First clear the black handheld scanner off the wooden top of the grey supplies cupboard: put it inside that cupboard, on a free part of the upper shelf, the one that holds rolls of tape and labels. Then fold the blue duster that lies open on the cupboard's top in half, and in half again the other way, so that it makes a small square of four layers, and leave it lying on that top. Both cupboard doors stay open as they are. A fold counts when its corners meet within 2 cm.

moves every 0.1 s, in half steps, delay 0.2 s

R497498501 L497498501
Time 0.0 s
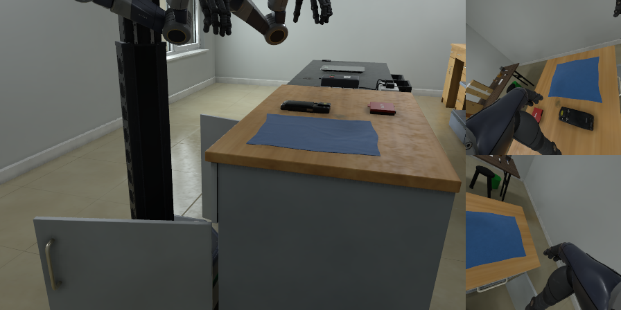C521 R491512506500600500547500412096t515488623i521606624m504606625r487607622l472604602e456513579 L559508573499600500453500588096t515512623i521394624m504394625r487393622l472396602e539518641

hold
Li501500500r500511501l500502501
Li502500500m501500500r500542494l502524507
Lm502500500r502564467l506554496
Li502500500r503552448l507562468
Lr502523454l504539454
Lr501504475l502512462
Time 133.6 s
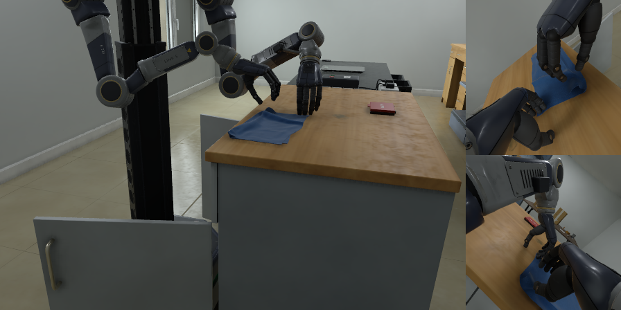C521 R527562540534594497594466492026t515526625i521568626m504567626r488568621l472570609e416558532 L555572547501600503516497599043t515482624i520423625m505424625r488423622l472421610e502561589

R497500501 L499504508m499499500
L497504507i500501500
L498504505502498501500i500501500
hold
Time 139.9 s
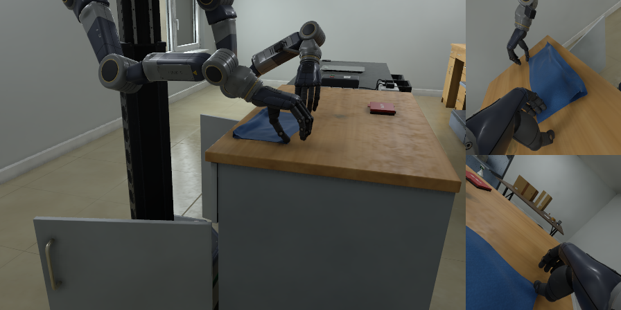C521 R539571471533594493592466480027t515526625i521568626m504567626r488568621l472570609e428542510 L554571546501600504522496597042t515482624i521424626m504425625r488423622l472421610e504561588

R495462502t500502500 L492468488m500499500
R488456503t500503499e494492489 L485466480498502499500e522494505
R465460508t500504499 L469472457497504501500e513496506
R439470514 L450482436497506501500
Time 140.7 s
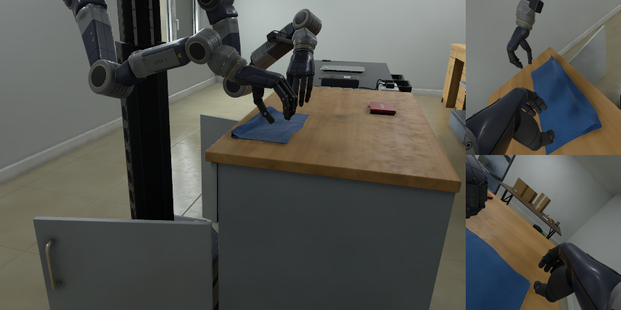C521 R525559474534594493592465480026t515526624i521568626m504567626r488568621l472570609e415549512 L543563529500600502527498596042t515482624i521424625m504424625r488423622l472421610e506560585

R402498523501500498500 L448496437495508502500
R401500525500502496500 L462498454
R401502530498504495500 L480498476498502499500
R400504531499506493500
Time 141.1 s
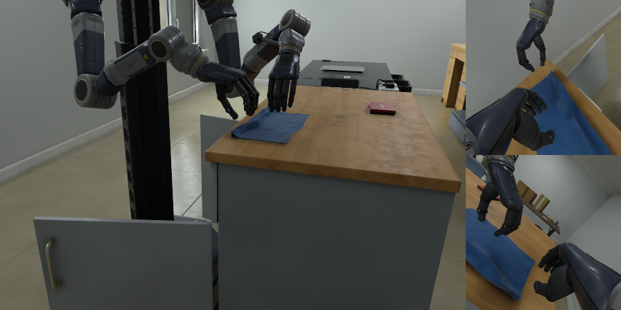C521 R503558479535593492591464480026t515526625i521568626m504567626r488568621l472570609e402558524 L531562513500600500533500594042t515482624i521424625m504424625r488423622l472421610e504559581

R400506531499506493500
R404506531497506492500 L499500502
R422504526497506492500
R442504517498504495500
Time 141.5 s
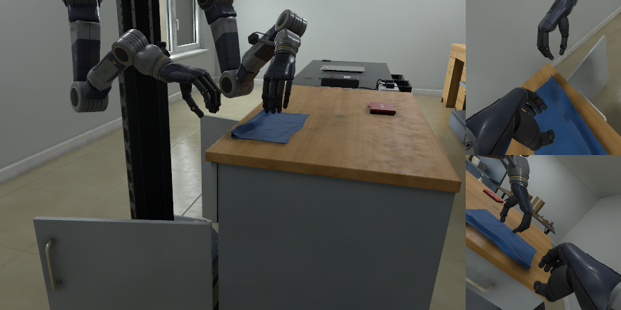C521 R481559485541591489588458476026t515526625i521568626m504567626r488568621l472570609e392564546 L529562511500600499533501594042t515482624i521424625m504424625r488423622l472421610e504559581

R467504509501502498500
R489502504
hold
L499498502
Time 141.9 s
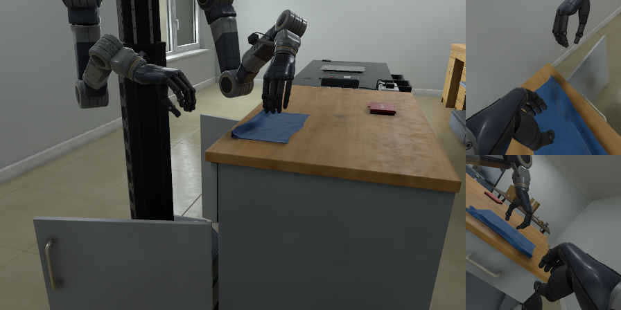C521 R471559488544589487585454474026t515526625i521568626m504567626r488568621l472570609e390564555 L529562511500600499533501594042t515482624i521424625m504424625r488423622l472421610e504559581

hold
hold
R499500502
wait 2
R499500502
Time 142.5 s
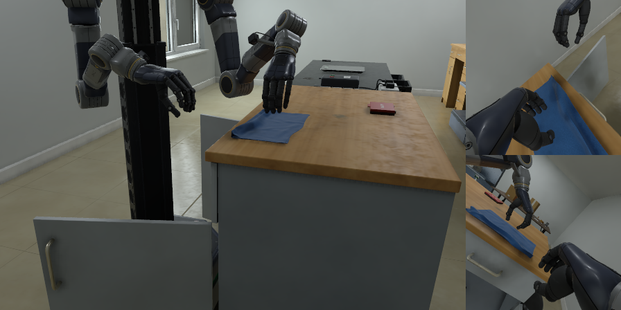C521 R471560488543589487585455474026t515526625i521568626m504567626r488568621l472570609e390564555 L529562511500600499533501594042t515482624i521424625m504424625r488423622l472421610e504559581

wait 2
L501510503
L501520503500502500500
L499530502
L499534502
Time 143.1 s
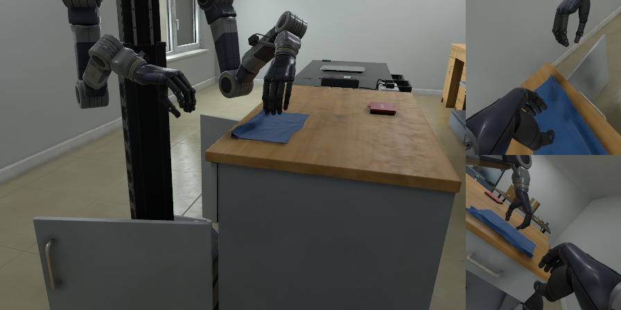C521 R471560488543589487585455474026t515526625i521568626m504567626r488568621l472570609e390564555 L530564511500600499534501594042t515482624i521424625m504424625r488423622l472421610e504560582

L499530502
L499522502
L497516501
L497510501
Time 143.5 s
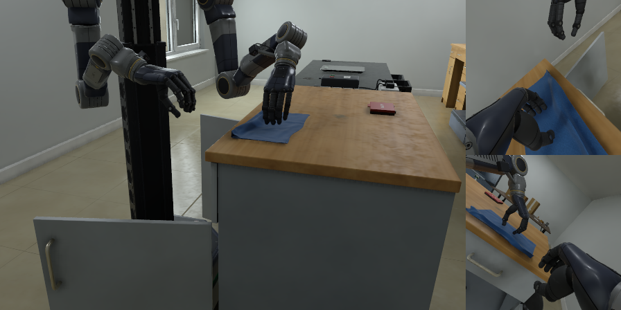C521 R471560488543589487585455474026t515526625i521568626m504567626r488568621l472570609e390564555 L530571511500600499534501594042t515482624i521424625m504424625r488423622l472421610e501561585

hold
L499502502
Li499500500
hold
Lt500496500i500504500m500504500r500505500l500503500
Li500505500m500505500l500504500
Lt500496500i500505500r500506500
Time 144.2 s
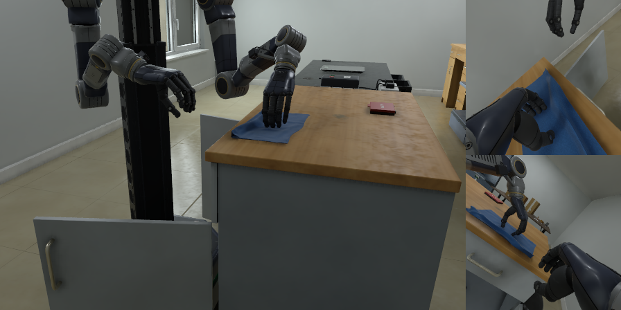C521 R471560488543589487585455474026t515526625i521568626m504567626r488568621l472570609e390564555 L530572511500600499534501594042t515482624i521424625m504424625r488423622l472421610e501561585

Lt500496500i500505500m500505500r500506500l500504500
Lt500496500i500505500m500505500r500506500l500504500
Lt500496500i500505500m500505500r500506500l500504500
Lt500496500i500505500m500505500r500506500l500505500
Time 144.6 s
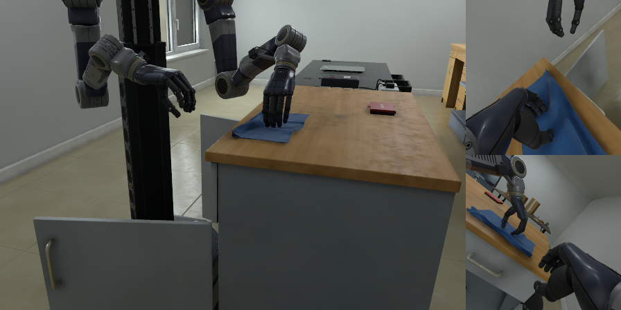C521 R471560488543589487585455474026t515526625i521568626m504567626r488568621l472570609e390564555 L530572511500600499534501594033t515478624i521430625m504430625r488431622l472426610e501561585

Lt500496500i500505500m500505500r500506500l501505500
Lt500495500i500505500m500505500r500506500l501506500
Lt500495500i500506500m500505500r500506500l500506500
Lt500495500i500506500m500505500r500506500l500506500
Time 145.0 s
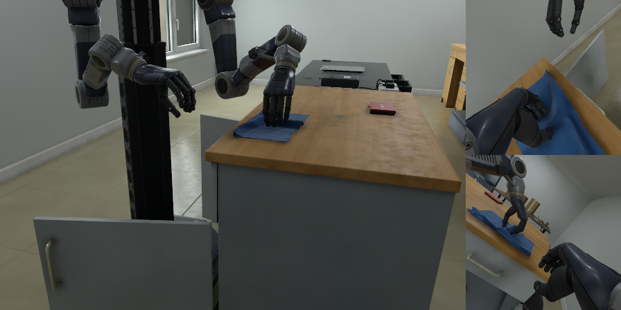C521 R471560488543589487585455474026t515526625i521568626m504567626r488568621l472570609e390564555 L530572511500600499534501594023t515475624i521436626m504436625r488438622l472432610e501561585

Lt500495500i500506500m500505500r500506500l500506500
Lt500495500i500506500m500505500r500506500l500506500
Lt500495500i500506500m500505500r500506499l500506500
Lt500495500i500506500m500505500r500506499l500506500
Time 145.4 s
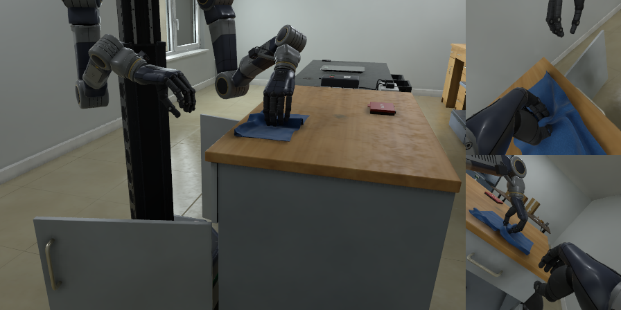C521 R471560488543589487585455474026t515526625i521568626m504567626r488568621l472570609e390564555 L530572511500600499534501594011t515469624i521443626m504442625r488446622l472440610e501561585

Lt500494500i500506499m500505500l500506500
Lt500494500i500506498m500505500l500506499
Lt500493500m500505500l500505499
Lt501495499i500503499m500502499
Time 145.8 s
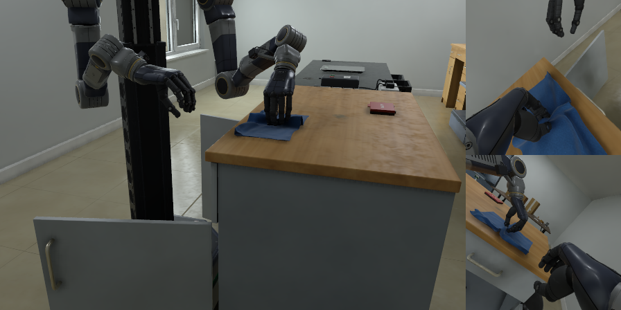C521 R471560488543589487585455474026t515526625i521568626m504567626r488568621l472570609e390564555 L530572511500600499534501594001t515465625i521449626m504448626r487452621l472447610e501561585

Lt501489497i499506498m500503498
Lt501488496i499508497m500504498
hold
hold
L499496502
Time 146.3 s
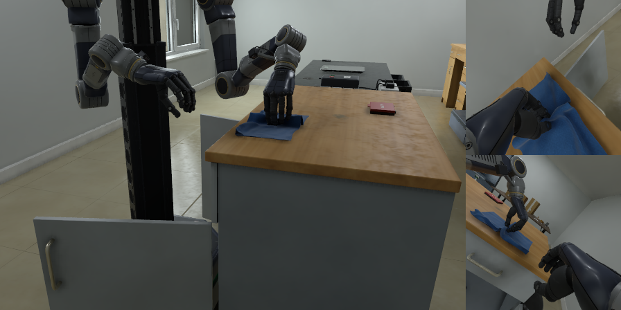C521 R471560488543589487585455474026t515526625i521568626m504567626r488568621l472570609e390564555 L530572511500600499534501594000t514465625i522450626m503450626r487453621l472451609e501561585

L499486502
L500472500497502501500
L500460500
L504442500489500504500
L507424499481500507500
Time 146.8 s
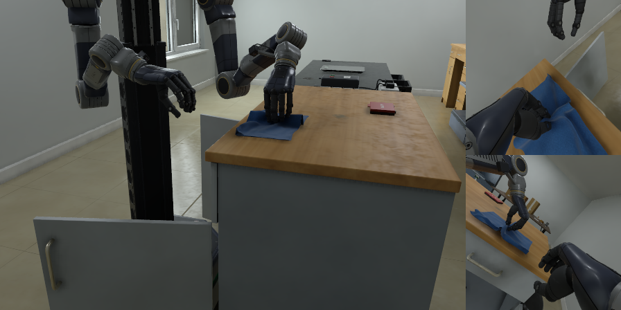C521 R472560488543589487585455474026t515526625i521568626m504567626r488568621l472570609e390564555 L530568511500600498535502594000t514465625i522450626m503450626r487453621l472451609e503560583

L511416494478500510500
L517416488476500509500
L525420483476500509500
L529426480476500509500
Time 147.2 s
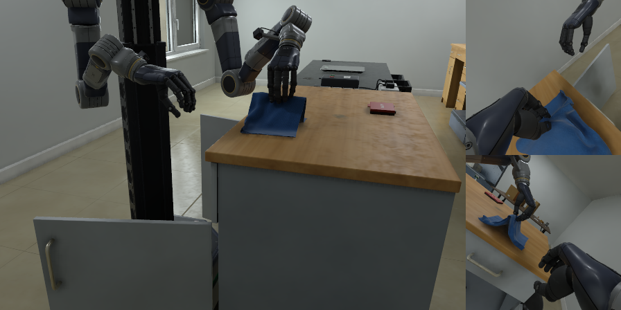C521 R471560489543589487585455474026t515526625i521568626m504567626r488568621l472570609e390564555 L532551509494599484534517593000t514465625i522450626m503450626r487453621l472451609e508557578

L526440481481500507500
L518456484487500505500
L508476493
hold
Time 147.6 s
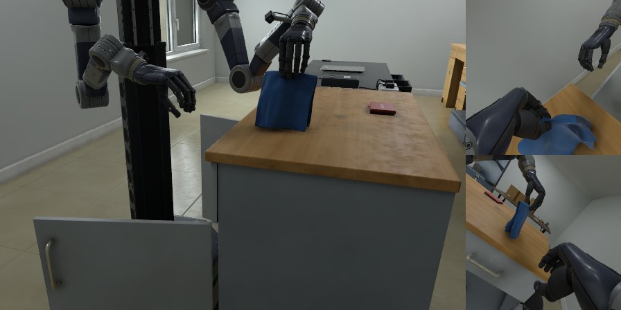C521 R472560488543589487585455474026t515526625i521568626m504567626r488568621l472570609e390564555 L538537504489595470533532589000t514465625i522450626m503450626r487453621l472451609e515552572

hold
hold
hold
hold
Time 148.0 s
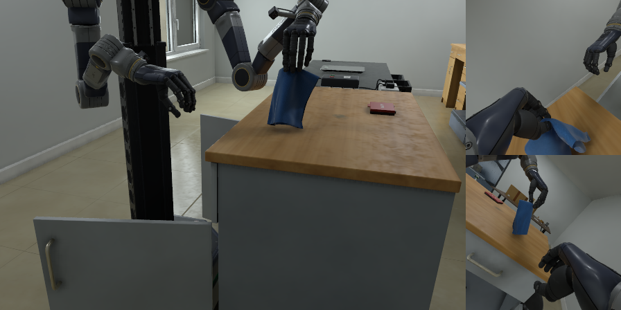C521 R472560488543589487585455474026t515526625i521568626m504567626r488568621l472570609e390564555 L538535504488594468533534588000t514465625i522450626m503450626r487453621l472451609e515552572

L498500499
hold
hold
hold
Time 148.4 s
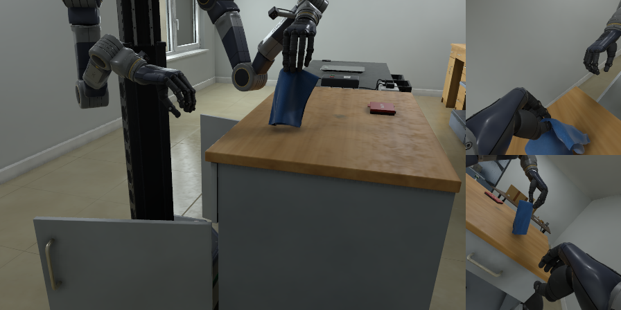C521 R472560488543589487585455474026t515526625i521568626m504567626r488568621l472570609e390564555 L538535503488594468533534588000t514465625i522450626m503450626r487453621l472451609e515552572

hold
hold
hold
hold
